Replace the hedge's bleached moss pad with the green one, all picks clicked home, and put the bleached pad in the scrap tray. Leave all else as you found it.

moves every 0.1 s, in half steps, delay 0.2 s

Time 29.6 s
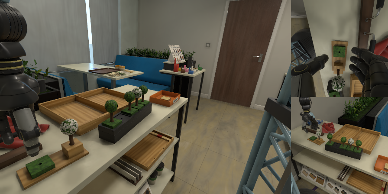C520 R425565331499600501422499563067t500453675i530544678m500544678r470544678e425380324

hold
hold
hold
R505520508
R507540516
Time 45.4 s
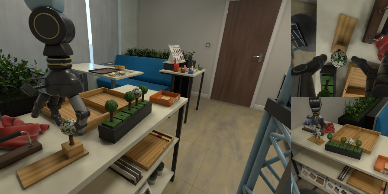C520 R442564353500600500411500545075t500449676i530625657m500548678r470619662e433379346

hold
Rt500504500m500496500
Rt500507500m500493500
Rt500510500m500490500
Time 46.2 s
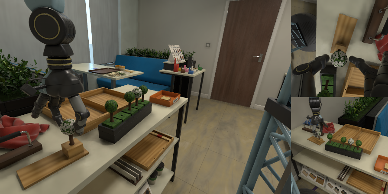C520 R442564353500600500411500545053t500460676i530625657m500537678r470623659e433379346

Rt500509497i500493506m500485496r500496503
Rt500512497i500493506m500482495r500493506
Ri500492506r500493505
R500494500t500512498i500492506m500482496r500495504
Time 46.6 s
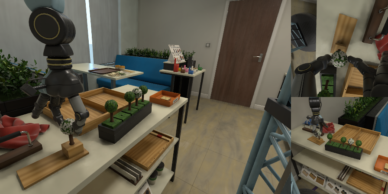C520 R442564353500600500411500545047t500463675i530620661m500533677r470617664e433379346

R500488500i500492506r500495503
R500476500i500492505r500494504
R502464498i500492505
R504444500i500493504m500482495r500494503
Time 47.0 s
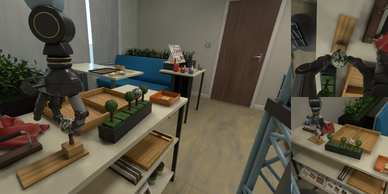C520 R442562353500600500411500545047t500464676i530611668m500533678r470610669e434377346

R506422504i500492504r500496502
R509408513r500496502
R518402525i500494503r500495502
R531408542i500494503
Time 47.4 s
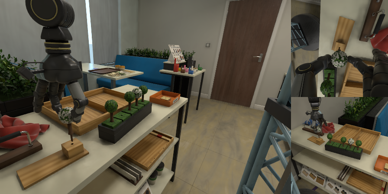C520 R443549353500600500411500545047t500464676i530601673m500533678r470603673e442362347

R542418555r500495502
R552434565i500497501r500495502
R561448568
R565458572
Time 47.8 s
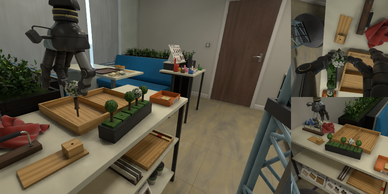C520 R449530363500600500411500545046t500464676i530595676m500533678r470597675e461345357

R569462573
R569470577e598476557
R572486581e590492558
R565516576e564518562
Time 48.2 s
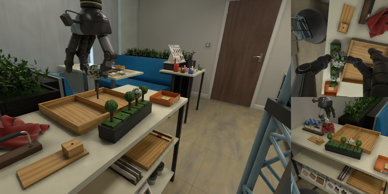C520 R463522378500600500411500545046t500464676i530594676m500533678r470594676e482338370

R555552566e526548562
R535576548e486568553
R518584525e459576539
R507570510
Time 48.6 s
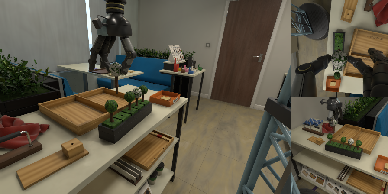C520 R475527393500600499411500545046t500464676i530594676m500533678r470594676e490346384

R504550502
R502530500
R500518498502502500500
R500510498
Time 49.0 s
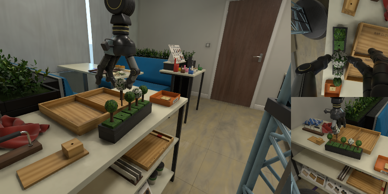C520 R477541395500600499411501545046t500464676i530594676m500533678r470594676e483357388

hold
hold
hold
R496512496
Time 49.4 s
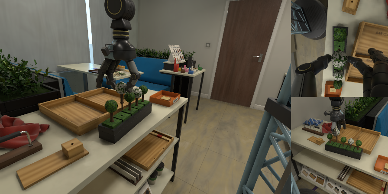C520 R477543395500600500411500546046t500464676i530594676m500533678r470594676e481358387

R494522494
R496524496
R498516498
R502510498
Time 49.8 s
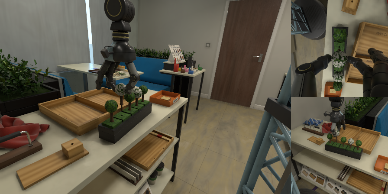C520 R476545395500600500411500546046t500464676i530594676m500533678r470594676e478361387

R502506498
R500504500
hold
hold
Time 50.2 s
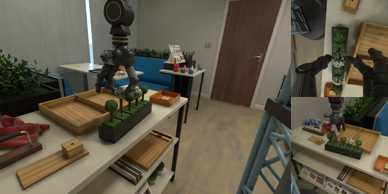C520 R476548394500600500411500546046t500464676i530594676m500533678r470594676e476363387

hold
hold
R500504500
R500508500
R500510500
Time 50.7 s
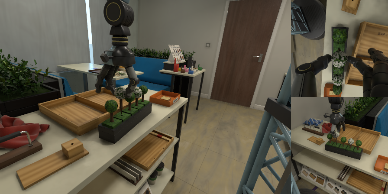C520 R476548394500600500411500546046t500464676i530594676m500533678r470594676e476363388

R500510500
R500512500
R500512502
R500510502
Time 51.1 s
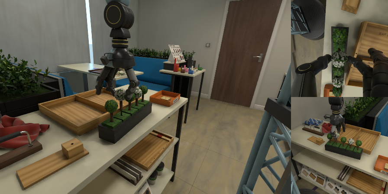C520 R476550394500600500411500546046t500464676i530594676m500533678r470594676e475366388

R500510500
R500512500
R500512500
R500512500e486512497
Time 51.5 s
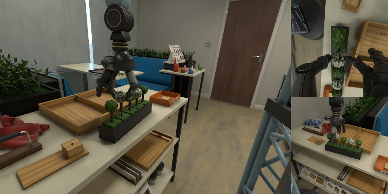C520 R476553395500600500411500546046t500464676i530594676m500533678r470594676e474368389

R500512500
R500510498
R502510500
R502512500
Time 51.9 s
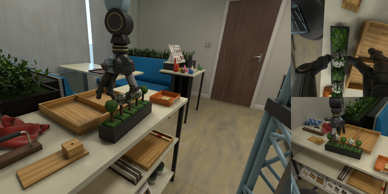C520 R476555395500600500411500546046t500464676i530594676m500533678r470594676e472370389

R500512500
R498512500
R500498500
hold
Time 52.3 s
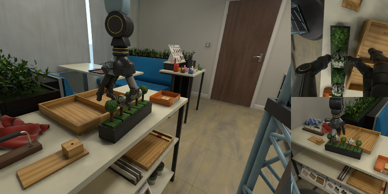C520 R477557395500600500411500546046t500463676i530594676m500533677r470594676e471372389

hold
hold
hold
hold
R498498500
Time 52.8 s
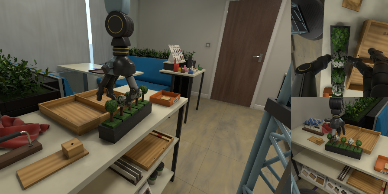C520 R477557395500600500411500546047t500463676i530594676m500533677r470594676e471372389

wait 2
Rt500509499m500490498
Rt500496504i500499501m500500502r500499501
Rt500469506i500498501m500530506r500498501
R500500500t500452501i500497501m500548503r500497501
Rt500452496i500497501m500546499r500497501
Rm500531494
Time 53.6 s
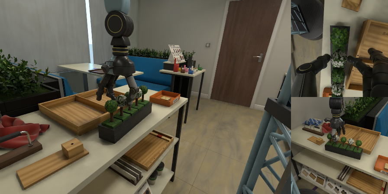C520 R476556395500600500411500546078t500448682i530593677m500549683r470593677e471372389

Rt500487496
Rt500493497
Rm500503499
R500490500t500497499
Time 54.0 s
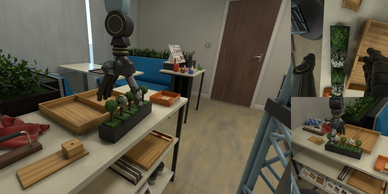C520 R476557395500600500411500546153t500410677i530591678m500588679r470591678e471372389

R500472502
R500450502
R502430500
R500420500
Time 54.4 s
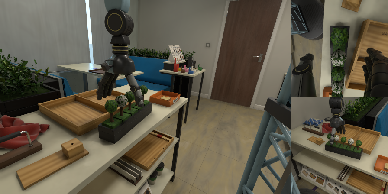C520 R476553395500600500411500546153t500407676i530591678m500591678r470591678e474366388

R500420498
R502432500
R502450498
R500470500
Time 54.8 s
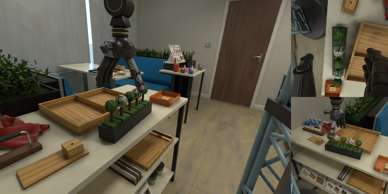C520 R476537395500600500411500546153t500407676i530591678m500591678r470591678e484351384

R500488500
R498498500
hold
hold
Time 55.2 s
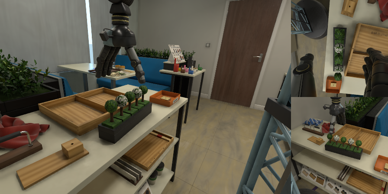C520 R477531395500600500411500546153t500407676i530591678m500591678r470591678e488347384

hold
hold
hold
hold
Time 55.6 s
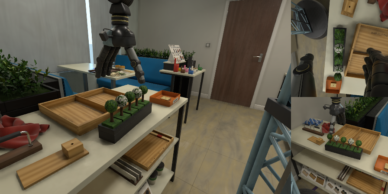C520 R477531395500600500411500546153t500407676i530591678m500591678r470591678e488347384

hold
hold
hold
hold
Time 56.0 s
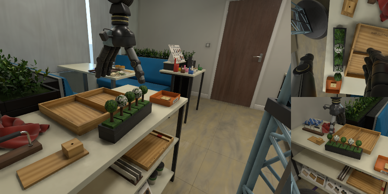C520 R477531395500600500411500546153t500407676i530591678m500591678r470591678e488347384

done
